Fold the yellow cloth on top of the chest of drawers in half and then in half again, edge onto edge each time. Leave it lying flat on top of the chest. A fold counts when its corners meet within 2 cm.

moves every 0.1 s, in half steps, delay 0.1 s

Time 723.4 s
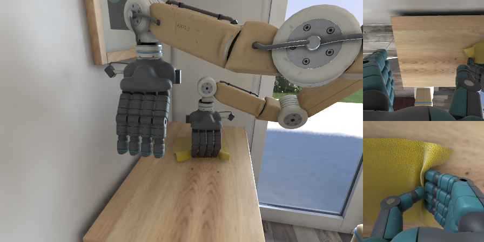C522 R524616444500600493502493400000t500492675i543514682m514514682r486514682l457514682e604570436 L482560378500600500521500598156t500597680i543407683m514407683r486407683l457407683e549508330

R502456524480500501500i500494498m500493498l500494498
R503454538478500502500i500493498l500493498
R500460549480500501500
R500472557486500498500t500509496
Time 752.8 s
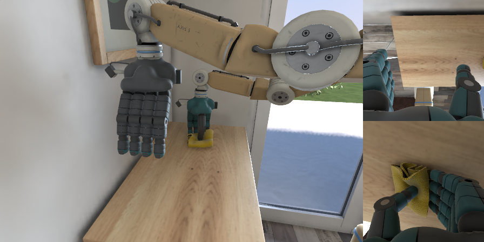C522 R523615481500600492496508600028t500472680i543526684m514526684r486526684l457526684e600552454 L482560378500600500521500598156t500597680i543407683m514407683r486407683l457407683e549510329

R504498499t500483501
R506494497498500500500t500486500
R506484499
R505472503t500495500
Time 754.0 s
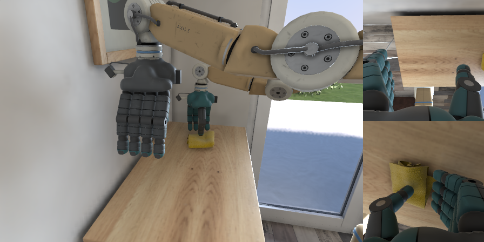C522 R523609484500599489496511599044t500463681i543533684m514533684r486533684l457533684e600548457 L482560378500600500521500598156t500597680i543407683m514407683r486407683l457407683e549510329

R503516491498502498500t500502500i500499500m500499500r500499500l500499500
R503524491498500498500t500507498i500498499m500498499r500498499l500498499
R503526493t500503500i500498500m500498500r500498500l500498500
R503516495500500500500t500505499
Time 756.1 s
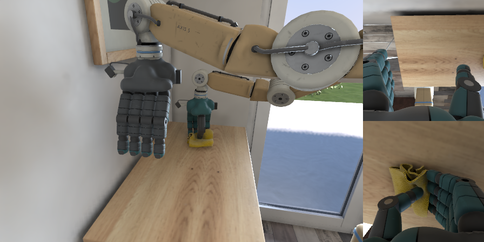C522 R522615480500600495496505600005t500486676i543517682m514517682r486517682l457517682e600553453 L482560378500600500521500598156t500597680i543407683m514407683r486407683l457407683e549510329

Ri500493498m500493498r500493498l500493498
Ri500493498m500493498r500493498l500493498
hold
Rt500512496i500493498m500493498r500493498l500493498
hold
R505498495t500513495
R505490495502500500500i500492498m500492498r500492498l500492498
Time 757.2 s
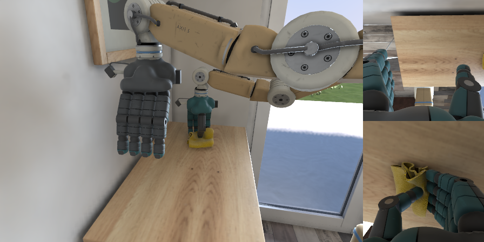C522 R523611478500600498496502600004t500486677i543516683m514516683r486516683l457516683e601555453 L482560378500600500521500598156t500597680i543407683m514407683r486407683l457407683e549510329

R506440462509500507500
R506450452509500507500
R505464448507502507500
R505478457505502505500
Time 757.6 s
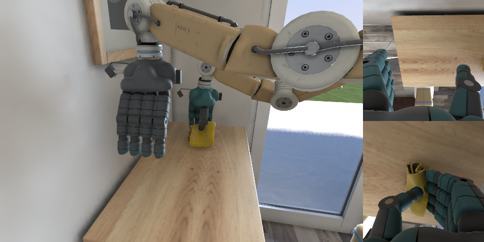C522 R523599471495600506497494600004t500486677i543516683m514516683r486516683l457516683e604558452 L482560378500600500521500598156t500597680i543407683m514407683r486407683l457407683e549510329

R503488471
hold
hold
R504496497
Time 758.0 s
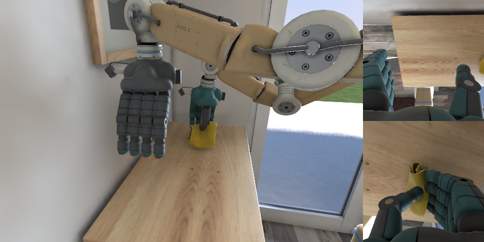C522 R523597465493599509498491600004t500486677i543516683m514516683r486516683l457516683e604561449 L482560378500600500521500598156t500597680i543407683m514407683r486407683l457407683e549510329

hold
hold
hold
R501496508
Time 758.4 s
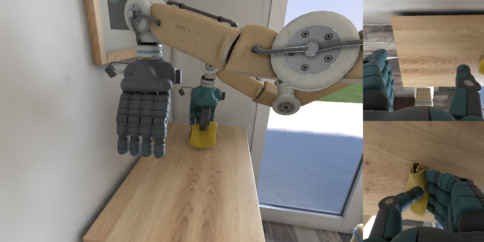C522 R523597465493599508498492600004t500486677i543516683m514516683r486516683l457516683e604561449 L482560378500600500521500598156t500597680i543407683m514407683r486407683l457407683e549510329

R500498522500500498500
R501506538497500496500
R498520547497498492500
R498536547495500493500
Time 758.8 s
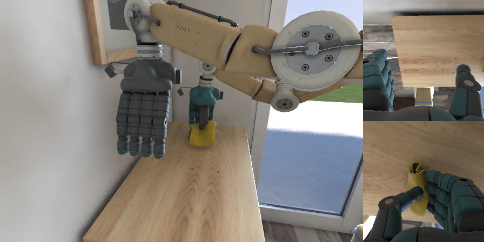C522 R523599472496600507497493600004t500486677i543516683m514516683r486516683l457516683e604558451 L482560378500600500521500598156t500597680i543407683m514407683r486407683l457407683e549510329

R500546536491500493500
R504554524489500496500
R504552511489500498500
R505540503492500501500
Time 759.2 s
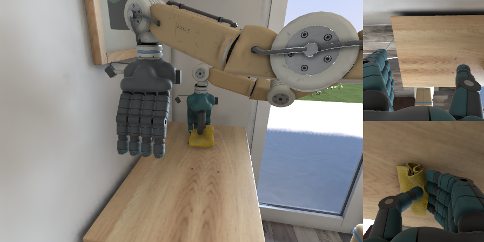C522 R523610479501600499497501600004t500486677i543516683m514516683r486516683l457516683e601554453 L482560378500600500521500598156t500597680i543407683m514407683r486407683l457407683e549510329

R502520498496500503500
R502508502496500501500t500508497i500496498m500496498r500496498l500496498
R503504506494500501500t500498501i500501500m500501500r500501500l500501500
R503504508494502501500t500487503i500509500m500509500r500509500l500509500
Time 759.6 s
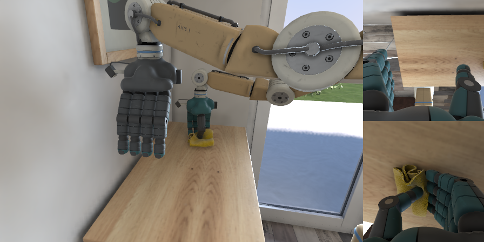C522 R522614480501600494496506600004t500486677i543516683m514516683r486516683l457516683e600553453 L482560378500600500521500598156t500597680i543407683m514407683r486407683l457407683e549510329

R503504508496502501500t500490504i500504501m500505501r500504501l500504501
R505502505496500501500t500485503i500508500m500509500r500509500l500508500
R504502501t500483502i500507500m500507500r500508500l500507500
R504502497498500500500t500483502r500506500
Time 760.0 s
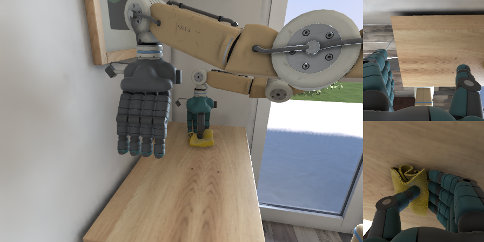C522 R522615483501599490496510599021t500477679i543524683m514524683r486524683l457524683e599550455 L482560378500600500521500598156t500597680i543407683m514407683r486407683l457407683e549510329

R505498495t500485502
R505488495t500488502
R505476495
R505468493t500495501
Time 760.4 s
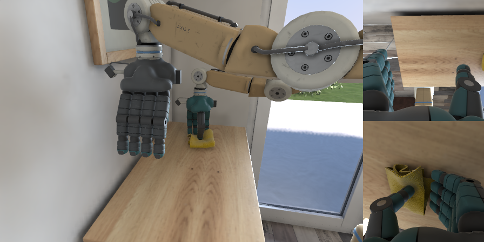C522 R522614483501599489496511599038t500464681i543528683m514528683r486528683l457528683e598549455 L482560378500600500521500598156t500597680i543407683m514407683r486407683l457407683e549510329

R507468491t500498500
R505476493t500504500
Rt500507499
Rt500508499
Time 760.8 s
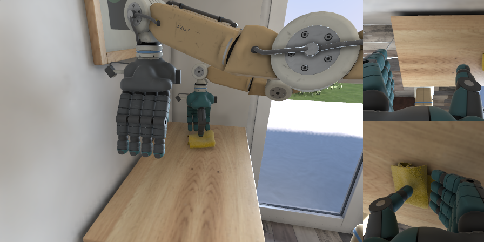C522 R523609482500599489496511599041t500461681i543528683m514528683r486528683l457528683e599549456 L482560378500600500521500598156t500597680i543407683m514407683r486407683l457407683e549510329

R503496495
R504496497
R501500504498500500500
R498506513
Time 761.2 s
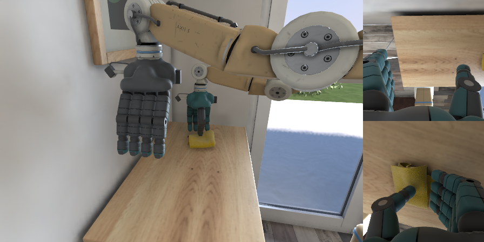C522 R522609483501599489496511599035t500467681i543528683m514528683r486528683l457528683e599548456 L482560378500600500521500598156t500597680i543407683m514407683r486407683l457407683e549510329

R502516514498500500500
R508522511498502500500
R509522503500502500500
R506516497
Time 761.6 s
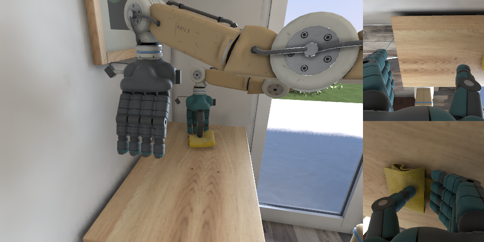C522 R522614486501599486497514599035t500468680i543528683m514528683r486528683l457528683e596545456 L482560378500600500521500598156t500597680i543407683m514407683r486407683l457407683e549510329

R503510491
R503506491t500501500
hold
hold
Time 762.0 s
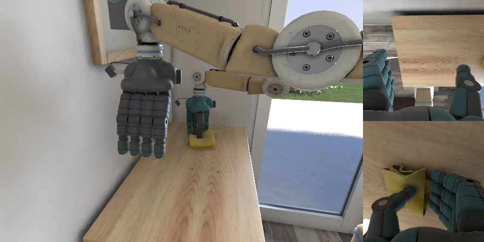C522 R522615486501599487497513599034t500469680i543528683m514528683r486528683l457528683e595545455 L482560378500600500521500598156t500597680i543407683m514407683r486407683l457407683e549510329

R503492495
R503480495t500503500i500499500m500499500r500499500l500499500
R504476497t500507498i500497499m500497499r500497499l500497499
R506474501t500510497i500495499m500495499r500495499l500495499
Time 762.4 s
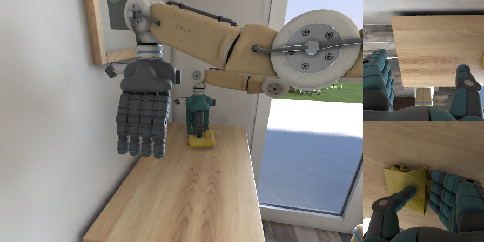C522 R522613486501599487497513599032t500470680i543528683m514528683r486528683l457528683e595545455 L482560378500600500521500598156t500597680i543407683m514407683r486407683l457407683e549510329

R507484503t500499500i500500501m500500501r500500501l500500501
R507500503i500501501m500501501r500501501l500501501
R506512501t500495502
R506516497i500501500m500501500r500501500l500501500
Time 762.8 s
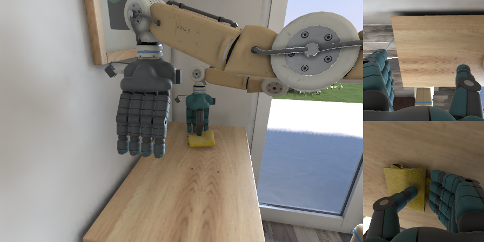C522 R522613487501599487497513599029t500472679i543527684m514527684r486527684l457527684e595544456 L482560378500600500521500598156t500597680i543407683m514407683r486407683l457407683e549510329

R503514495
R505508493
R505502493t500498501
hold
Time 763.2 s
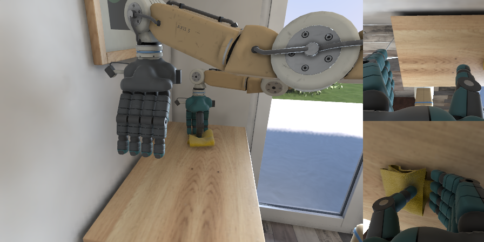C522 R522616488501599487497513599031t500470680i543527684m514527684r486527684l457527684e594543455 L482560378500600500521500598156t500597680i543407683m514407683r486407683l457407683e549510329

hold
R507500491502500502500t500502500i500497500m500497500r500497500l500497500
R506498487504500501500t500506498i500497499m500497499r500497499l500497499
R506498487506500501500t500514495i500494498m500494498r500494498l500494498
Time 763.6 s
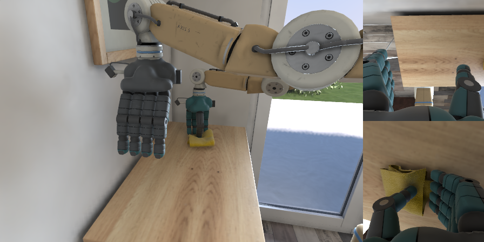C522 R522615487501599488496512599029t500471680i543526684m514526684r486526684l457526684e595544455 L482560378500600500521500598156t500597680i543407683m514407683r486407683l457407683e549510329

R506498487508500501500t500521492i500491497m500491497r500491497l500491497
R506496487508500501500
R506496489508500499500i500494499m500494499r500494499l500494499
R504494489508500501500t500509497i500495499m500495499r500495499l500495499
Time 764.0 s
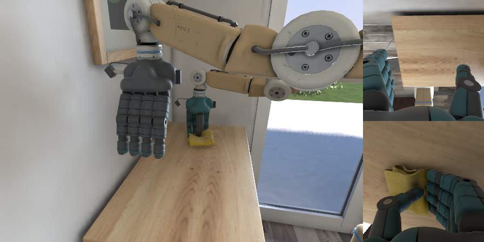C522 R522615485500600492496508600005t500487674i543518681m514518681r486518681l457518681e597548455 L482560378500600500521500598156t500597680i543407683m514407683r486407683l457407683e549510329

R504494489508502501500t500507499i500495500m500495500r500495500l500495500
R507494491
R505494493504500499500t500506498i500495499m500495499r500495499l500495499
R503494495t500507498i500494499m500494499r500494499l500494499
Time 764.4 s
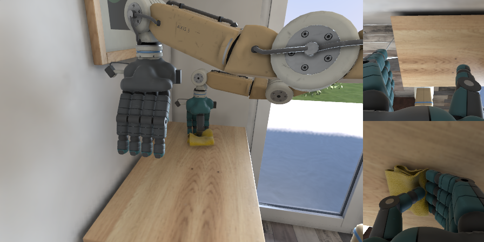C522 R522615484500600497497503600000t500491674i543515682m514515682r486516682l457515682e599551454 L482560378500600500521500598156t500597680i543407683m514407683r486407683l457407683e549510329

Rt500508498
hold
Rt500509497i500494498m500494498r500494498l500494498
Ri500493498m500493498r500493498l500493498
Rt500509496
Rt500510496
R503490495
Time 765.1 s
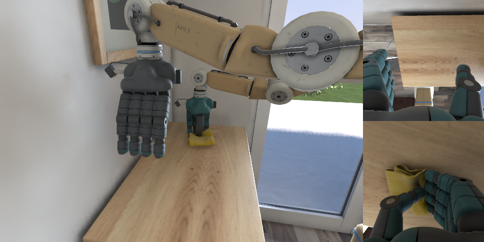C522 R522615484501600498496502600000t500491675i543514682m514514682r486514682l457514682e599551453 L482560378500600500521500598156t500597680i543407683m514407683r486407683l457407683e549510329

R505480493504500501500
R504466489508500501500i500493498m500493498r500493498l500493498
R505454485510500500500
R504448479511500502500i500493497m500493497r500493497l500493497
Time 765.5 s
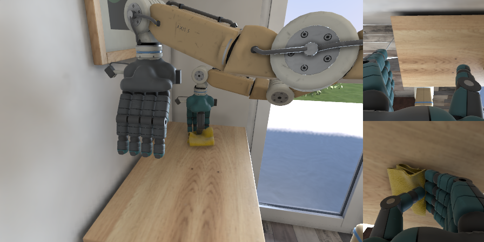C522 R522610483500600502496498600000t500491675i543513683m514513683r486514683l457513683e600553454 L482560378500600500521500598156t500597680i543407683m514407683r486407683l457407683e549510329

R503448473513500502500t500511495i500493497m500493497r500492497l500493497
R504454467513500504500
R505460461513500506500
R506470454513502506500
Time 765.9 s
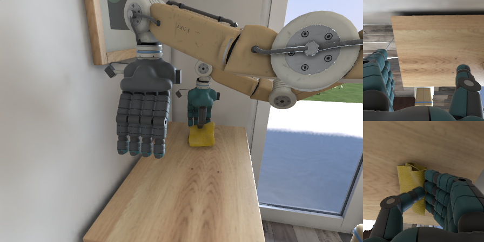C522 R522600478497599512497488599000t500491676i543513683m514513683r486513683l457513683e602556452 L482560378500600500521500598156t500597680i543407683m514407683r486407683l457407683e549510329

R504478453513502504500
R504488463508500501500
R502494475504500499500
R502496487
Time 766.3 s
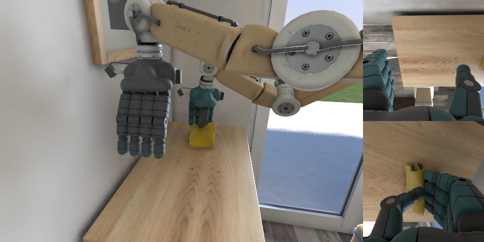C522 R523597470494598519498480598000t500491675i543513683m514513683r486513683l457513683e603562447 L482560378500600500521500598156t500597680i543407683m514407683r486407683l457407683e549510329

R503496495
hold
hold
hold
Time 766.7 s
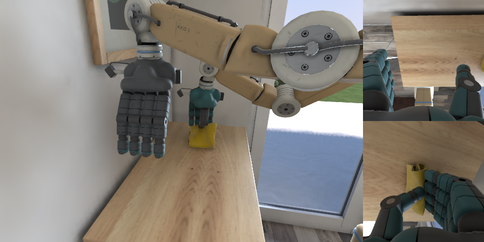C522 R523597469495598519498480598000t500491675i543513683m514513683r486513683l457513683e603562446 L482560378500600500521500598156t500597680i543407683m514407683r486407683l457407683e549510329

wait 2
R501492494508500501500 L507498491504500501500
R500488488517500503500 L502498487509500503500
R499478474525500506500 L494498479513498502500
R500468464534504508500 L489498471515498504500
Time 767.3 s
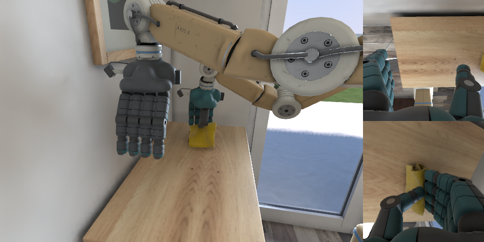C522 R522596468494597525498475597000t500491675i543513683m514513683r486513683l457513683e602564443 L481560378499600503521497598156t500597680i543407683m514407683r486407683l457407683e549513327

R500466451538508510500t500511496 L487498470517498503500
R502470441536510508500 L486500468517498503500
R499474435531510505500 L489498469517498505500
R494478430525510504500i500492497m500492497 L489498469515498505500
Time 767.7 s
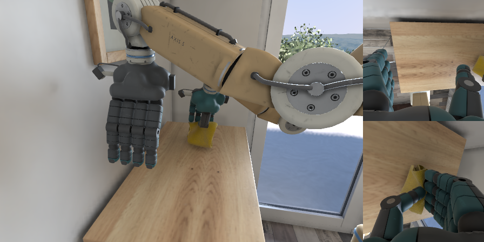C522 R522590461489588546503454589000t500491675i543513683m514513683r486513683l457513683e601572425 L477560373497599513520488597156t500597680i543407683m514407683r486407683l457407683e546521320

R494492428516510501500l500492497 L490498467513498506500
R494510428510510498500 L494496465513498506500
R493526434504510497500 L497498462513500506500
R491536439501510496500 L499498460513500506500
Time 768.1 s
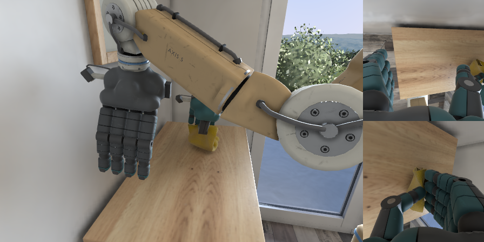C522 R520588445492580560511441580000t500492675i543513683m514513683r486513683l457513683e598575404 L474560366492596525519476595156t500597680i543407683m514407683r486407683l457407683e546530311

R492544443499508494500 L501498461511500506500
R493546446497506494500 L503498461509500507500
R494550452497506494500 L508498462509502507500
R494550456497504494500 L512498461509502507500
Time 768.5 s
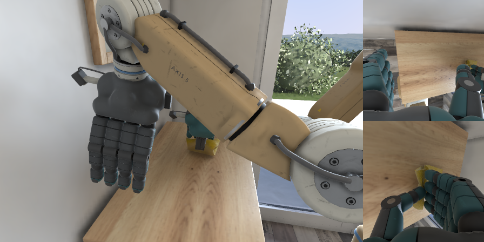C522 R518598432500580560514441579000t500492675i543513683m514513683r486513683l457513683e597573393 L473560357487593534521469593156t500597680i543407683m514407683r486407683l457407683e547539302

R498538466497502496500 L516498461507502505500
L517498467507502505500
L511498482
hold
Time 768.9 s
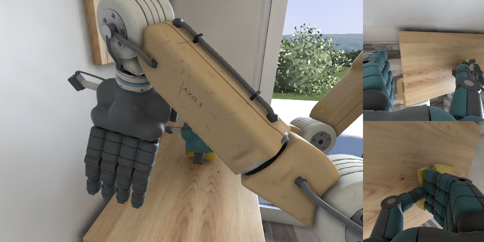C522 R517606425504580560514441579000t500492675i543513683m514513683r486513683l457513683e596572390 L475560349483590540524465591156t500597680i543407683m514407683r486407683l457407683e549547293

R503498504
hold
L504496499
R504496499
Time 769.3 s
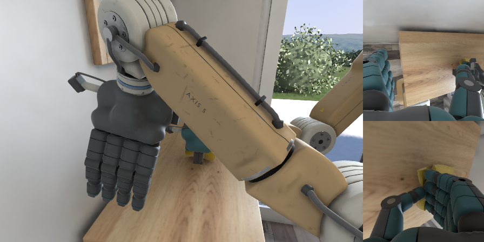C522 R517606426503581559514441580000t500492675i543513683m514513683r486513683l457513683e596572390 L476561349483590540524464590156t500597680i543407683m514407683r486407683l457407683e549547292

hold
R504496501
hold
hold
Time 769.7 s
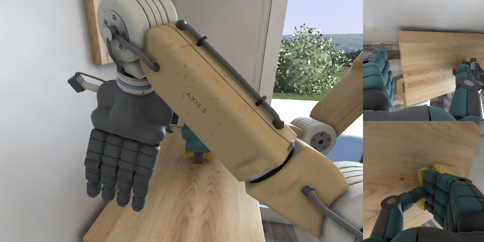C522 R517606425503581559514441580000t500492675i543513683m514513683r486513683l457513683e596572390 L476561348483590540524464590156t500597680i543407683m514407683r486407683l457407683e549547292

hold
R501512494491500497500
R500528488485500495500
R500532488483500495500
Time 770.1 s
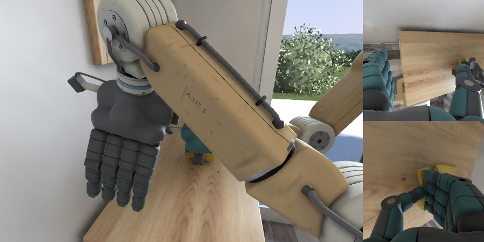C522 R517609424505583556513444582000t500492675i543513683m514513683r486513683l457513683e595572391 L476560348483590540524464590156t500597680i543407683m514407683r486407683l457407683e549547292

R502526487483500497500
R503514491489500498500t500505498i500495498m500495498r500495498l500495498
R503502495t500495503i500500499m500500499r500500499l500501500 L504496501
R503496495t500484505i500508501m500508501r500508501l500508501
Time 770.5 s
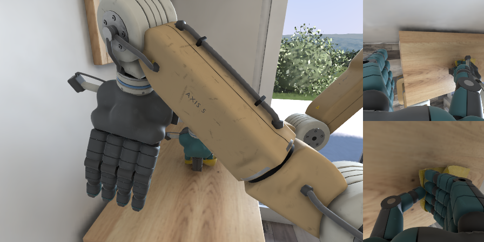C522 R516614422507587548512451586000t500492676i543513683m514513683r486513683l457513683e594571394 L476561348483590540524464590156t500597680i543407683m514407683r486407683l457407683e549547292

R503492495498500502500t500487505i500504501m500504501r500504501l500504501
R503484495493500509500t500483504i500508501m500509501r500509501l500508501
R504476497489500518500t500493502i500502500m500502500r500502500l500502500
R506462497479500530500t500492501i500506500m500506500r500506500l500506500
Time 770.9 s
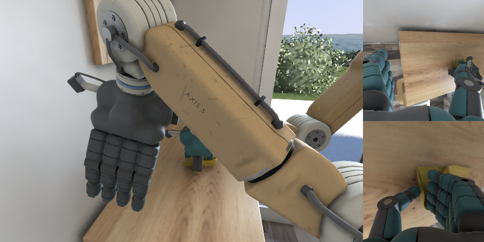C522 R516612421503589545514455588017t500478680i543520684m514520684r486520684l457520684e595571393 L476561348483590540524464590156t500597680i543407683m514407683r486407683l457407683e549547292

R504454497470496538500t500492500i500507500m500507500r500507500l500507500
R493472509464482527500
R482498523465468510500 L503496504
R477500555476468500500 L496498513
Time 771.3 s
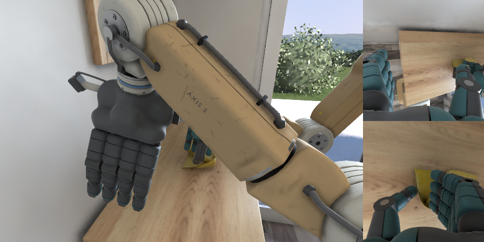C522 R515606421481595524513479597031t500470681i543527684m514527684r486527684l457527684e602578400 L476560348483590540524464590156t500597680i543407683m514407683r486407683l457407683e549547292

R479486581483472497500 L490498526497498496500
R484468596489476498500 L487496545490498492500
R488458604493480497500 L490494561486498490500
R491448611494486499500 L497492567482498489500
